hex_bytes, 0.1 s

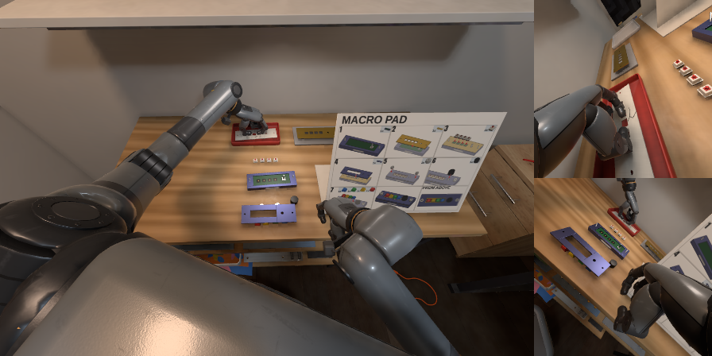R 161 522 194, 1 100 -9, -16 9 98, 9, tips 17 28 108, 26 64 109, 6 44 75, -13 41 66. L -51 589 612, 2 100 1, -96 2 -30, 8, tips 17 -29 107, 25 -63 109, 6 -44 67, -13 -41 60. Head 22 56. Camera 596, 0 83 56, 100 0 0

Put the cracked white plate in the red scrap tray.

800800800800800800E73800800800800800800800800800800800800800800800800800800F3D800800800800800800800800800800800800800800
